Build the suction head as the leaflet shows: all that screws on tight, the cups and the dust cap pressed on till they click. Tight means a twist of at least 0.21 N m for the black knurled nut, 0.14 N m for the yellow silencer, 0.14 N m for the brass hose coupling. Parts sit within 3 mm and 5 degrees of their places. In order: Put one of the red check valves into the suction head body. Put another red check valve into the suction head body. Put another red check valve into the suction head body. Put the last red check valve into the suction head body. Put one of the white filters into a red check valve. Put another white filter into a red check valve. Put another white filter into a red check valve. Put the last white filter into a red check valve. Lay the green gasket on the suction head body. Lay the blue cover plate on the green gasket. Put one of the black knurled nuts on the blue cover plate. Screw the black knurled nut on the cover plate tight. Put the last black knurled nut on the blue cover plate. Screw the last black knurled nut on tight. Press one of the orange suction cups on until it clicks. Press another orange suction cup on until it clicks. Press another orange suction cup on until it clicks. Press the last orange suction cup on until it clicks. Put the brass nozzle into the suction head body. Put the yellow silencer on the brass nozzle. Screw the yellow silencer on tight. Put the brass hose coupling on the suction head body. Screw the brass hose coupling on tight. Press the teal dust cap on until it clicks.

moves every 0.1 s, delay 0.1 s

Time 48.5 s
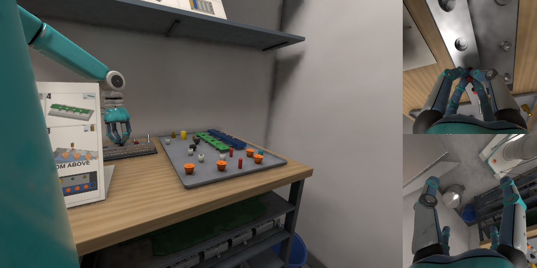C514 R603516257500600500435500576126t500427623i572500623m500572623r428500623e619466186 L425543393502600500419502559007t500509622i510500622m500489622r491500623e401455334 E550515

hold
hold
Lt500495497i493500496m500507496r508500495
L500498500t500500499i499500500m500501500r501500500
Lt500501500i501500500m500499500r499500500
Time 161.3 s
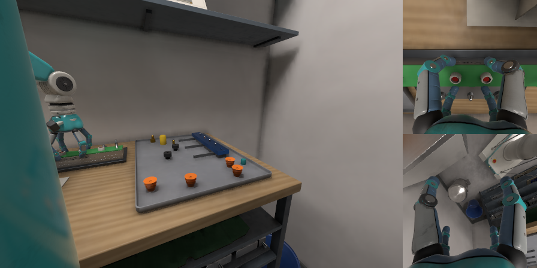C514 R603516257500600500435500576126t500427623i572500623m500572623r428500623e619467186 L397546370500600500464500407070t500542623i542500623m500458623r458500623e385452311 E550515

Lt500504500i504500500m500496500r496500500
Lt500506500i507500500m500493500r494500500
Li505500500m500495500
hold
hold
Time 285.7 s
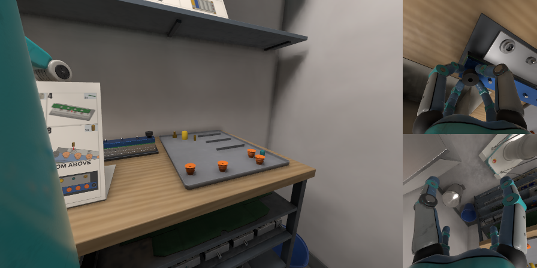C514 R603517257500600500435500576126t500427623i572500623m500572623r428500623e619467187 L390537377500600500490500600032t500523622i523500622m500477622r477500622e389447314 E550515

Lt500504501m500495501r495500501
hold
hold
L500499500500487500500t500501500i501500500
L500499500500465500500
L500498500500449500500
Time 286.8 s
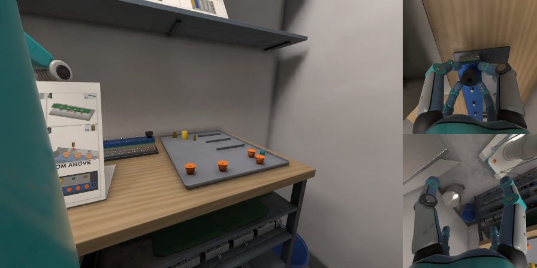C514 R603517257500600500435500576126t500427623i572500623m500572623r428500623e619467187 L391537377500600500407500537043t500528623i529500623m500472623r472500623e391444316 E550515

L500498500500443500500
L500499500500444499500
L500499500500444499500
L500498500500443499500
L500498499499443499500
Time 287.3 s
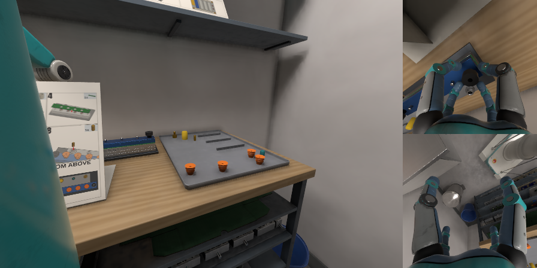C514 R603517257500600500435500576126t500427623i572500623m500572623r428500623e619467187 L391537377500600501423500436043t500528623i529500623m500472623r472500623e394441318 E550515

L499499499499444500500
L499499500500444500500
L500498500500444500500
L500498499500444500500
L500499499500444499500
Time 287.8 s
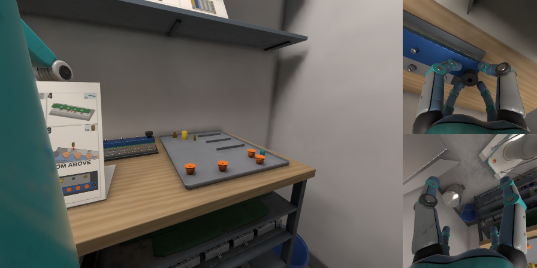C514 R603517257500600500435500576126t500427623i572500623m500572623r428500623e619467187 L391537377500600500520500402043t500528623i529500623m500472623r472500623e397439320 E550515

L500499500500444499500
L500498500500443500500
L499498499500443500500
L499498499500444500500
L500499500500456500500t500492500i491500500m500508500r508500500
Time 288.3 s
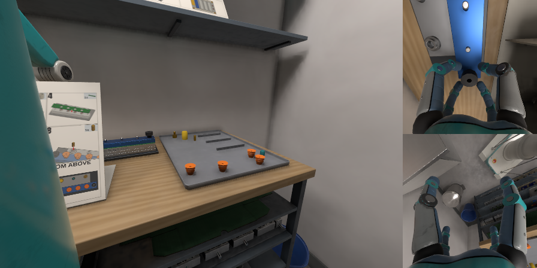C514 R603517257500600500435500576126t500427623i572500623m500572623r428500623e619467187 L391537377500600500596500470043t500528623i529500623m500472623r472500623e400437322 E550515

L500499500500479500500t500489500i488500500m500512500r512500500
Lt500491500i491500500m500509500r509500500
Lt500496498i493500497m500508497r508500497
Lt500493496i486500493m500514493r512500494
Lt500488493i479500488m500521488r519500489
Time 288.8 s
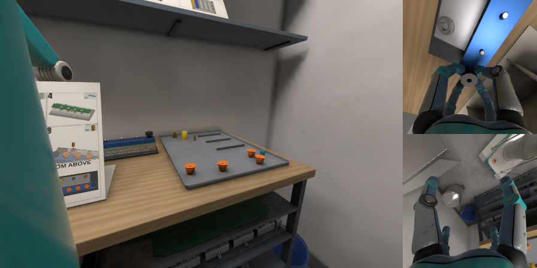C514 R603517257500600500435500576126t500427623i572500623m500572623r428500623e619467187 L391537377500600500600500510027t500519623i521500624m500479624r480500623e402436323 E550515

L500497500500513500500t500492496i486500493m500514493r512500494
L500497500500535500500
L500497500501551500500t500493497
L500497500501556500500
L500497500500557500500t500492497i485500493m500515493r513500494
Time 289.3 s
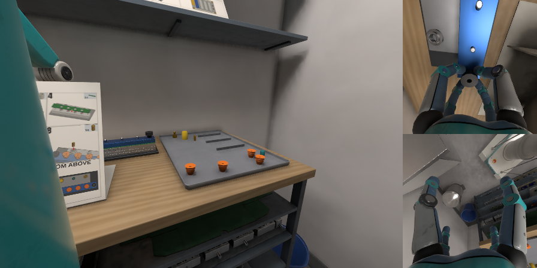C514 R603517257500600500435500576126t500427623i572500623m500572623r428500623e619467187 L391538377500600500594500465025t500519622i520500623m500480623r481500622e400437322 E550515

L500497500500557500500
L500497500500557500500t500490496i484500492m500517492r516500493
L500497500500556500500t500489495i482500491m500519491r518500491
L500497500500556500500t500488494i481500490m500520490r519500490
L500497500501557500500r518500490
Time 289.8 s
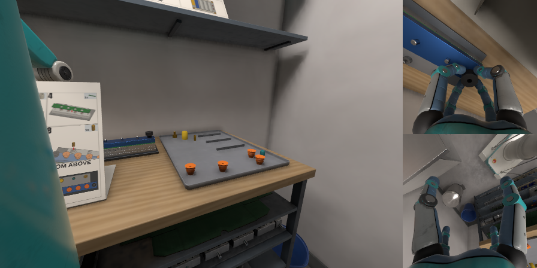C514 R603517257500600500435500576126t500427623i572500623m500572623r428500623e620467187 L390538377500600500514500401024t500518622i519500622m500481623r482500622e397439320 E550515

L500497500501557500500
L500497500500557501500
L501497499500556501500
L500497499500556500500
L500497499500557500500t500490495i483500492m500517491r516500492
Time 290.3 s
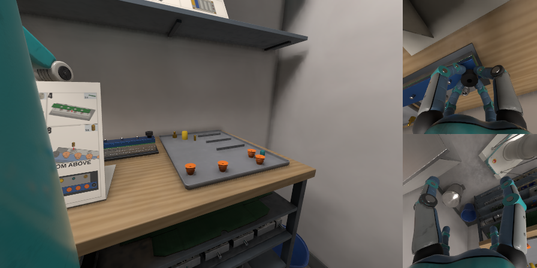C514 R603517257500600500435500576126t500427623i572500623m500572623r428500623e620467187 L390538377499600500420500440024t500518622i519500622m500481623r482500622e394442318 E550515

L500496499500557500500t500488494i481500490m500519490r518500491
L500497499500556500500t500493496i487500494m500513493r512500494
L500497499501556500500t500491496i485500493m500515493r514500493
L500496499501557500500t500492496i487500494m500513494r512500494
L500497499500557501500
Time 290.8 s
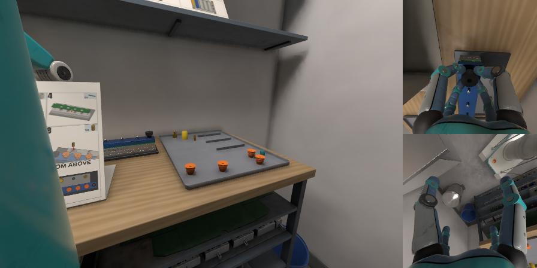C514 R603517257500600500435500576126t500427623i572500623m500572623r428500623e619467187 L391538377500600500409500541025t500519622i519500623m500481623r481500622e391444316 E550515

L500497499500557501500
L499496499500556500500
L499496499500544500500
L499497499501521500500
Li486501494m501515493r514501494
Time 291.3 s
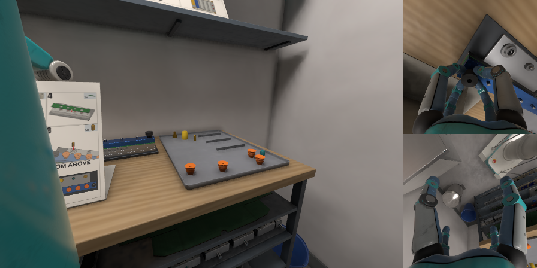C514 R603517257500600500435500576126t500427623i572500623m500572623r428500623e619467186 L391538377500600500486500599025t500519622i519500623m500480623r481500622e389447314 E550515

Lt500490495i484501492m501517491r516501492
L499496499500500500500t500488494i482501491m501519490r518501491
Lt500494497i491500496m500510496r509500496
Lt500501500i500500501m500500501r500500501
Lt500502500i502500500m500498500r498500500
L499497499t500503500i503500500m500497500r497500500
Lt500503500i504500499m500497499r497500499
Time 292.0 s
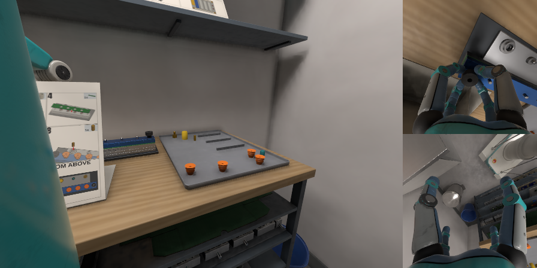C514 R603517257500600500435500576126t500427623i572500623m500572623r428500623e619467187 L391538377500600500491500600028t500520622i521500623m500479624r479500624e389447314 E550515

Lt500506501i507500500m500494500r493500500
Lm500494500r494500500
Lt500504500
Li502500500
Lt500502500r499500500
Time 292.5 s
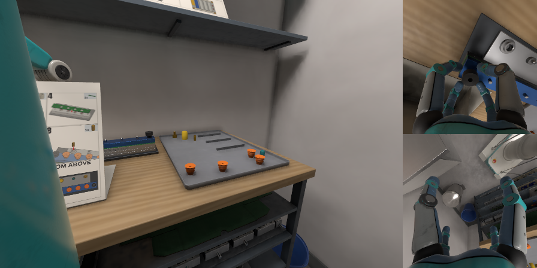C514 R603517257500600500435500576126t500427623i572500623m500572623r428500623e619467187 L390537377500600500490500600041t500527623i527500623m500473623r473500623e389447314 E550515

L500499500500487500500
L500499500500464500500
L501498500500449500500
L500498500500445500500
L500499499500444499500
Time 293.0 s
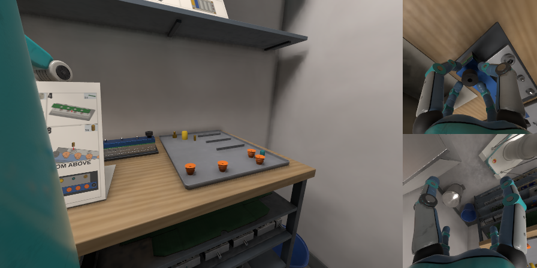C514 R603517257500600500435500576126t500427623i572500623m500572623r428500623e619467187 L391537377500600500447500585043t500529623i528500623m500472623r472500623e390445315 E550515

L500499500500443499500
L500498500500443499500
L500498500500444500500
L499498499499444500500
L500498499500443499500
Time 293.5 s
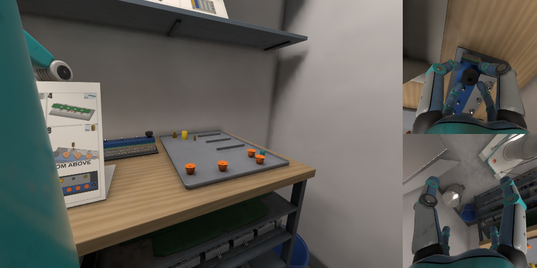C514 R603517257500600500435500576126t500427623i572500623m500572623r428500623e619467187 L391538377500600501400500495043t500529623i528500623m500472623r472500623e393443317 E550515

L500499500500443499500
L499499500500444499500
L500498500500444500500
L500498499499443500500
L500499499500443499500
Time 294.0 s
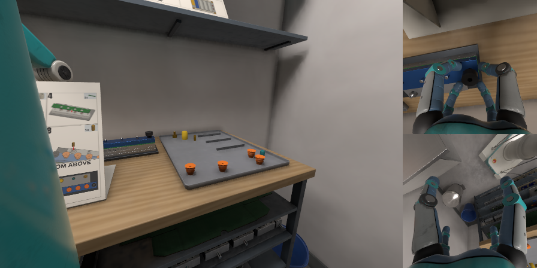C514 R603517257500600500435500576126t500427623i572500623m500572623r428500623e619467187 L391537377500600500457500410043t500529623i528500623m500472623r472500623e395440319 E550515

L500499500500444500500
L500498500500444500500
L499498500500443500500
L499498499500444499500
L500499499500444499500
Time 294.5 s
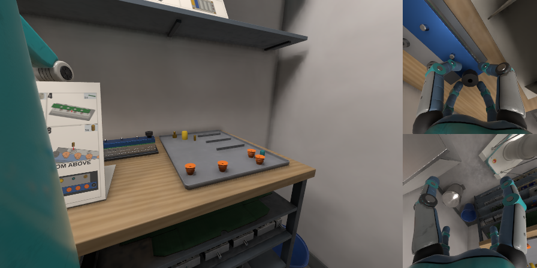C514 R603517257500600500435500576126t500427623i572500623m500572623r428500623e619467187 L391537377499600500559500419043t500529623i528500623m500472623r472500623e399438321 E550515

L500499500500443500500
L500499500500444500500
L500498500500456500500t500492500i492500500m500508500r508500500
L499498499500479500500t500489500i489500500m500512500r512500500
L499498499t500491500i491500500m500509500r509500500
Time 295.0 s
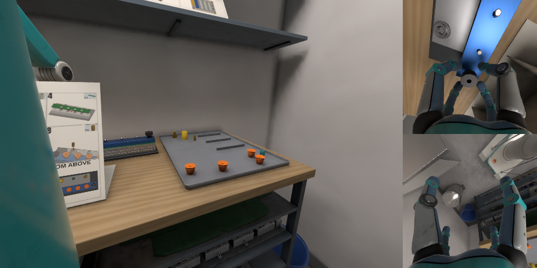C514 R603517257500600500435500576126t500427623i572500623m500572623r428500623e619467187 L391538377500600500600500505041t500527623i527500623m500473623r473500623e402437323 E550515

Lt500496499i493500498m500507498r507500498
Lt500493496i488500494m500513493r512500494
Lt500488493i481500489m500520489r519500489
L500498500500513500500i481500489m500520489
L500497500500535500500i482500490
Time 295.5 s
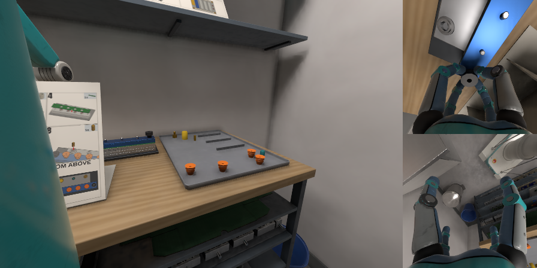C514 R603517257500600500435500576126t500427623i572500623m500572623r428500623e619467187 L391538377500600500600500510025t500518622i519500622m500480623r481500622e402436323 E550515

L500497500500551500500
L500497500501556500500
L500497500501556500500
L500497500500556500500
L500497500500557500500
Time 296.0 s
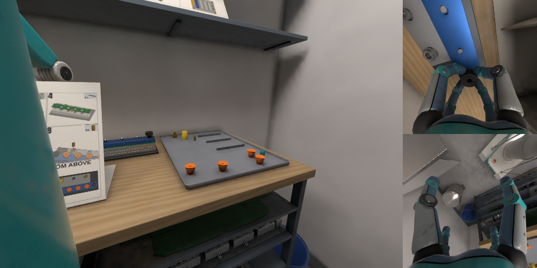C514 R603517257500600500435500576126t500427623i572500623m500572623r428500623e620467187 L391538377500600500571500429024t500518622i519500622m500481622r481500622e399438321 E550515

L500497500500557500500
L500497500500557500500
L500497500500556500500
L501497500501556500500
L501497500501556500500
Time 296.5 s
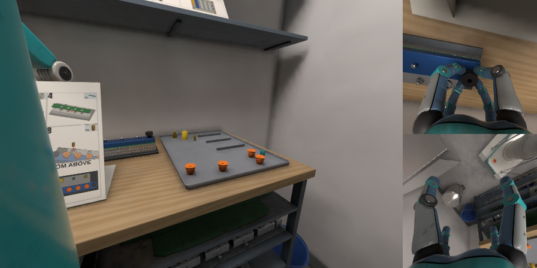C514 R603517257500600500435500576126t500427623i572500623m500572623r428500623e620467187 L391538377500600500472500404024t500518622i519500622m500481622r481500622e396440319 E550515

L501497500500557500500
L501497500500557501500
L501497500501557500500
L500497500500557500500
L500497500500556500500
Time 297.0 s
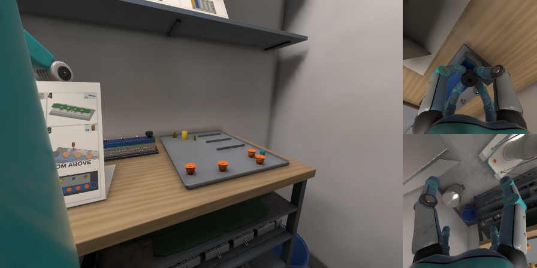C514 R603517257500600500435500576126t500427623i572500623m500572623r428500623e620467187 L391538377500600500402500479024t500519622i519500622m500481622r481500622e393443317 E550515

L500497499501556500500
L500496499501557500500
L500496499500556501500
L500497499500556501500
L500497499500557500500
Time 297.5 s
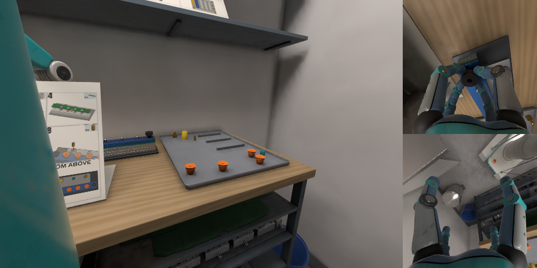C514 R603517257500600500435500576126t500427623i572500623m500572623r428500623e620467186 L391538377500600500435500576024t500518622i519500622m500481622r482500622e390445315 E550515

L500496499500544500500
L500496499501521500500
hold
L499496499500501500500
hold
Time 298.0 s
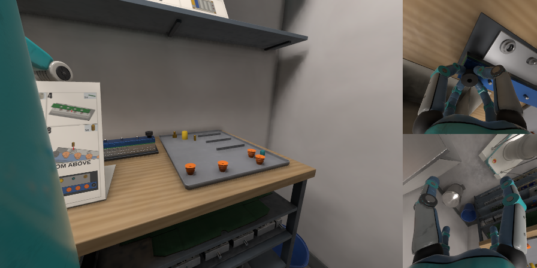C514 R603517257500600500435500576126t500427623i572500623m500572623r428500623e619467187 L391538377500600500490500600024t500518622i519500622m500481622r482500622e389447314 E550515

hold
Lt500494498i491500496m500510496r509500496
Lt500501500i499500500m500501500r501500500
Lt500501500i501500500m500499500r499500500
L500497499t500502500i502500500m500498500r498500500
Lt500503499i503500499m500497499r497500499
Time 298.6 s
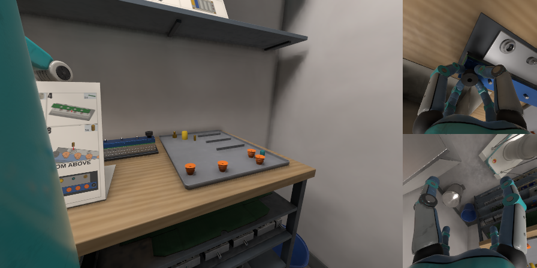C514 R603517257500600500435500576126t500427623i572500623m500572623r428500623e619467187 L391538377500600500491500600028t500520622i521500623m500479623r479500623e389447314 E550515

Lt500507500i506500500m500494500r493500500
Li506500500m500494500
Li505500501
Lt500502501
Lm500498500
L500499500500487500500i501500500r499500500
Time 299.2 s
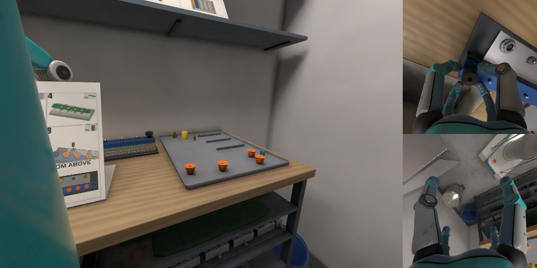C514 R603517257500600500435500576126t500427623i572500623m500572623r428500623e619467187 L391538377500600500491500600042t500528623i527500623m500473623r472500623e389447314 E550515

L500499500500464500500
L500498499500449500500i501500500
L500498499500445499500
L500499500500444499500
L499499500500443500500
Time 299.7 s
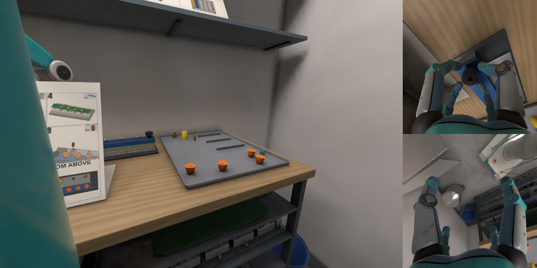C514 R603517257500600500435500576126t500427623i572500623m500572623r428500623e619467187 L391538377500600500431500572044t500528623i528500623m500471623r472500623e390445315 E550515

L499498500500443500500
L500498500500443500500
L500498499500443499500
L500499499500444499500
L500498500500444500500
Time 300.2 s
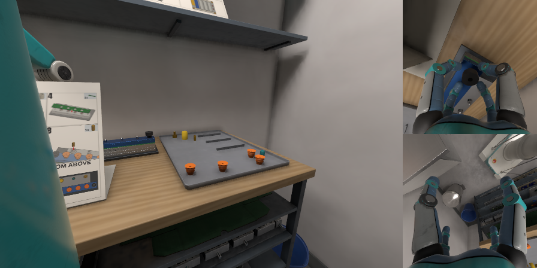C514 R603517257500600500435500576126t500427623i572500623m500572623r428500623e619467187 L391538377500600500404500473044t500528623i529500623m500471623r472500623e393442317 E550515

L500498500500444500500
L500499500500444499500
L500499500500444499500
L499499499500443499500
L500498499500443499500
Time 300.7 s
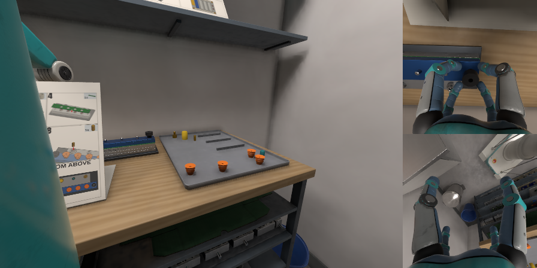C514 R603517257500600500435500576126t500427623i572500623m500572623r428500623e619467187 L391538377500600500477500403044t500528623i529500623m500471623r472500623e396440319 E550515

L500498500499444500500
L500499500499444500500
L500499500500443500500
L499498499500444500500
L499498499500444500500
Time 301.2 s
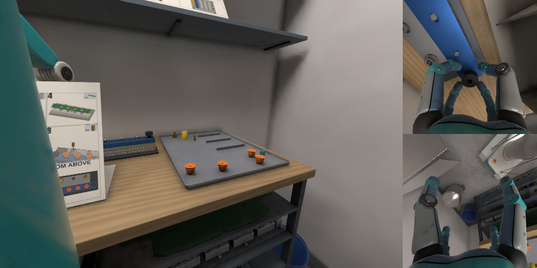C514 R603517257500600500435500576126t500427623i572500623m500572623r428500623e619467187 L391538377500600500575500433044t500528623i529500623m500471623r472500623e399438322 E550515

L499498500500443500500
L500498500500456500500t500491500i492500500m500508500r508500500
L500498500501479500500t500488500i489500500m500511500r512500500
Lt500492500i489500500m500511500
Lt500495500i495500500m500505500r505500500
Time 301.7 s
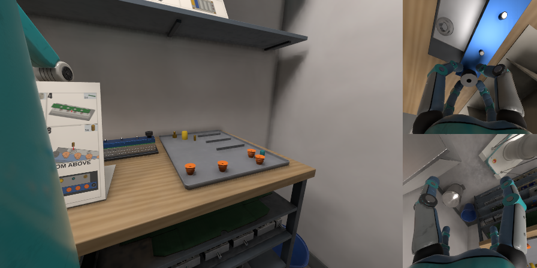C514 R603517257500600500435500576126t500427623i572500623m500572623r428500623e619467187 L391538377500600500600500510031t500521623i523500623m500476623r477500623e402436323 E550515

L500499499t500497498i497500498m500504498r504500498
Lt500491495i489500494m500512494r512500494
Lt500486493i481500490m500520490r519500490
Lt500485493i479500489m500522489r521500489
L500498499500513500500
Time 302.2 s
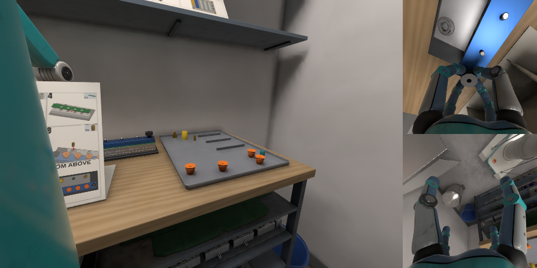C514 R603517257500600500435500576126t500427623i572500623m500572623r428500623e619467187 L391538377500600500600500510024t500517623i519500622m500480623r481500623e402436323 E550515

L500498499500536500500t500491496i486500494m500515493r514500494
L499498500500551500500
L499498500500555500500
L500498500500556500500t500490495r514500493
L500498500500557500500
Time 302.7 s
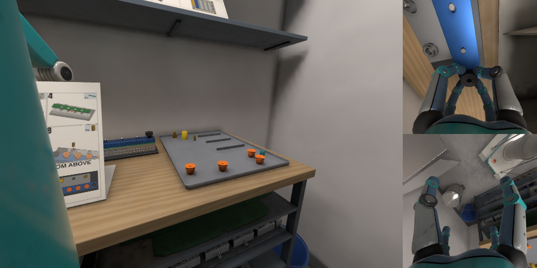C514 R603517257500600500435500576126t500427623i572500623m500572623r428500623e619467187 L391538377500600500578500438024t500517623i519500623m500480623r481500623e399438322 E550515

L500498500500557500500i485500493m500516492r516500492
L500498501501557500500t500488494i483500492m500518491r518500491
L500498501501557500500t500487493i481500491m500520490r520500490
L500498501500557500500t500486492i481500490m500521489r520500489
L501498501500556500500
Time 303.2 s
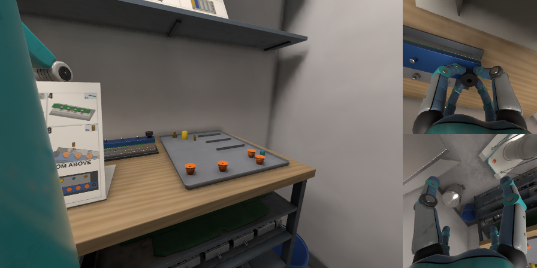C514 R603517257500600500435500576126t500427623i572500623m500572623r428500623e620467187 L391538377500600500482500402024t500517623i519500623m500480623r481500623e396440319 E550515

L501498501501556500500t500486493
L501497500501557500500
L501497500500557500500
L501498500500557500500
L501497500501557500500
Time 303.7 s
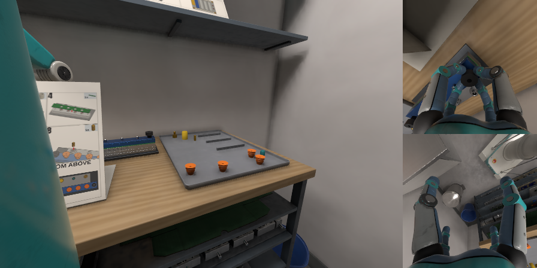C514 R603517257500600500435500576126t500427623i572500623m500572623r428500623e620467187 L390538377500600500405500469024t500517623i519500622m500480623r481500623e393442317 E550515

L501497500501556500500
L501498499500556501500
L501497499500557501500
L501497499500557500500
L501497499500557500500
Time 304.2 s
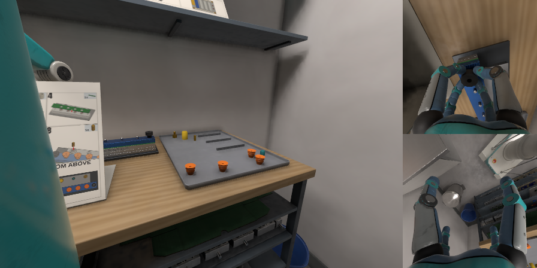C514 R603517257500600500435500576126t500427623i572500623m500572623r428500623e619467186 L390538377500600500427500568024t500517623i519500622m500480623r481500623e391445316 E550515

L501497498500557500500
L500497498500544500500
L500497498500521500500
hold
hold
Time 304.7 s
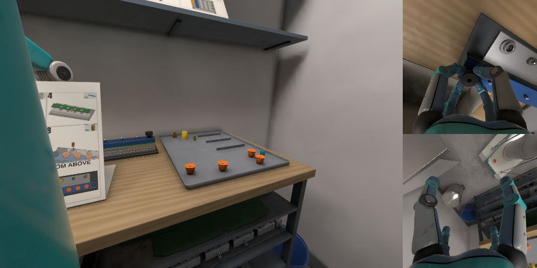C514 R603517257500600500435500576126t500427623i572500623m500572623r428500623e619467186 L391538377500600500491500600024t500518623i519500623m500480623r481500623e389447315 E550515

Lt500489495i485500493m500516493r515500493
Lt500496498i495500498m500506498r505500498
Lt500501500i501500500m500499500r499500500
Lt500502500i502500500m500498500r498500500
Lt500503500i503500500m500497500r497500500
Lt500503500i504500500m500496500r496500500
Lt500508500i507500500m500494500r493500500
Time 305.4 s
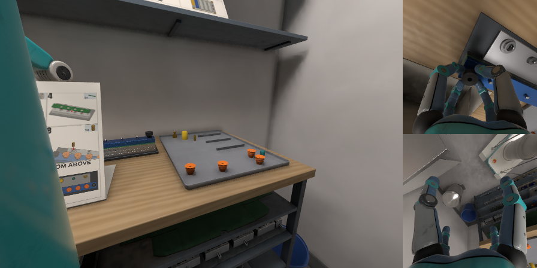C514 R603517257500600500435500576126t500427623i572500623m500572623r428500623e619467187 L391538377500600500491500600031t500522623i522500623m500477623r478500623e389447315 E550515

Lm500495500
hold
Lm500498500
L500499500500496500500r499500500
L500499500500476500500r499500500
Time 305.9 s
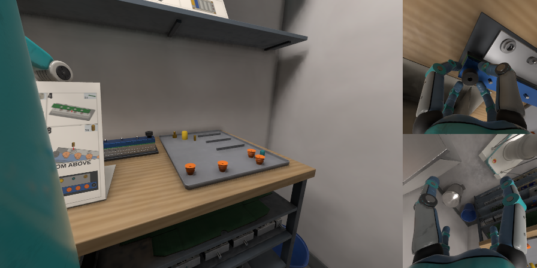C514 R603517257500600500435500576126t500427623i572500623m500572623r428500623e619467187 L391538377500600500490500599044t500529623i528500623m500472623r472500623e389447314 E550515

L500498499500455499500
L500498499500446499500
L499498500500444500500
L499499500500444500500
L500499500500443500500
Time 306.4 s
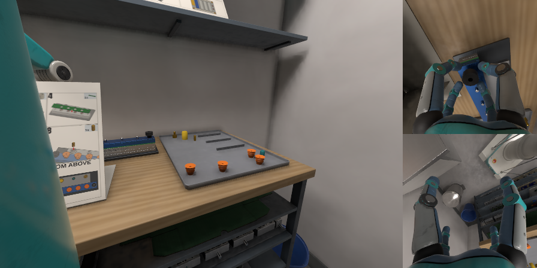C514 R603517257500600500435500576126t500427623i572500623m500572623r428500623e619467187 L391538377500600500417500556044t500529623i528500623m500471623r471500623e391445316 E550515

L500499499500443499500
L500498499500443499500
L500498500500444500500
L500499500500444500500
L500499500500443499500
